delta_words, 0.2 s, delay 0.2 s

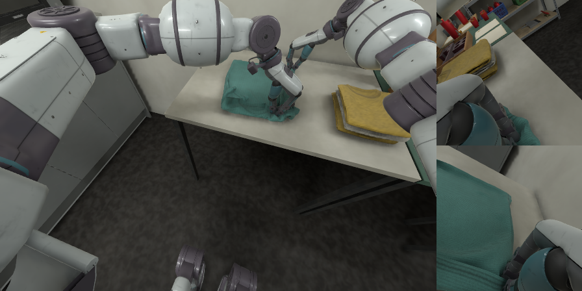R 365 389 707, 1 100 1, -78 0 62, 0, tips 19 54 154, 29 68 156, 6 59 154. L 220 387 412, 1 100 0, -96 0 28, 0, tips 21 -48 154, 29 -66 156, 6 -62 154. Base. Head 17 57. Camera 414, 0 84 55, 100 0 0

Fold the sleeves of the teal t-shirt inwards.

R up 9 cw 1 open 1t506534485i499475489m501492495 L left 1 up 9 near 2 ccw 3t505464484i500525489m501510495
